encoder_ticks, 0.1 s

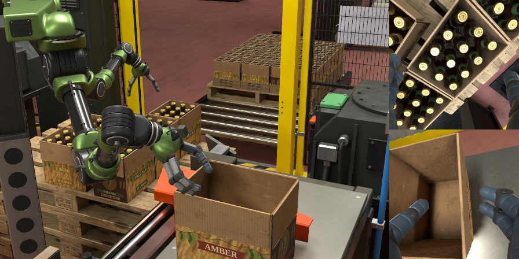R joints 84 49 86 74 -110 83, 320 -832 1267, 59 -39 -71, -69 -70 -18, 65, tips 0 -42 145, 12 40 146, -12 40 147. L joints 52 34 77 36 -85 122, 520 675 994, 7 5 -100, 98 -18 6, 126, tips 0 75 145, 12 -74 147, -12 -74 147. Torso joints 670. Camera -36 -1910 1862, 28 88 -38, 95 -31 -2
3006,2610,3026,2894,791,2990,65,0,-42,145,12,40,146,-12,40,147,2642,2438,2923,2460,1076,3434,126,0,75,145,12,-74,147,-12,-74,147,670

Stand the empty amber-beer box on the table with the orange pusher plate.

3023,2614,3075,2932,772,3034,65,0,-42,145,12,41,146,-12,40,147,2642,2438,2923,2460,1076,3434,126,0,75,145,12,-74,147,-12,-74,147,670
